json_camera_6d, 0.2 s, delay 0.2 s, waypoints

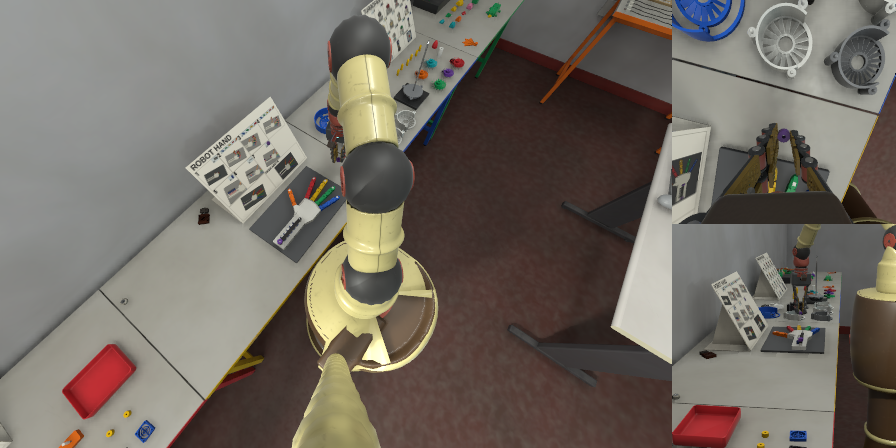R 11 -289 1102, 0 39 92, 94 30 -13, 18. Camera 972, 0 -40 -91
{"arm": {"position": [0.011, -0.289, 1.102], "rotation": [0.329, -0.868, 0.372, 0.944, 0.303, -0.127], "gripper": 0.018}}

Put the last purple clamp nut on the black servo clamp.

{"arm": {"position": [-0.030, -0.230, 1.053], "rotation": [0.370, -0.851, 0.374, 0.929, 0.339, -0.148], "gripper": 0.001}}
